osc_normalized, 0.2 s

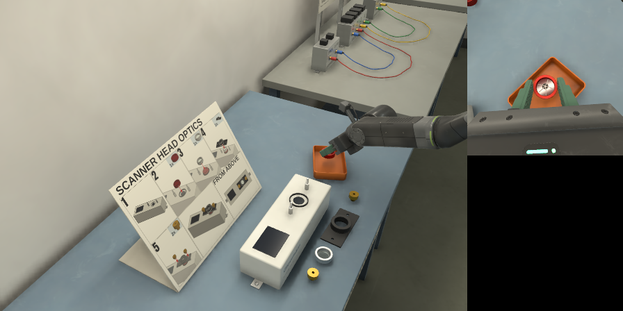R 711 -188 866, 63 -12 -77, -18 -98 0, 42. Base. Camera 287 805 1666, 50 -61 -62, -79 -62 -3

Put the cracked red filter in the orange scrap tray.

[-0.007, -0.004, -0.088, 0.000, 0.000, 0.000, 0.41, 0.000, 0.000, 0.000]
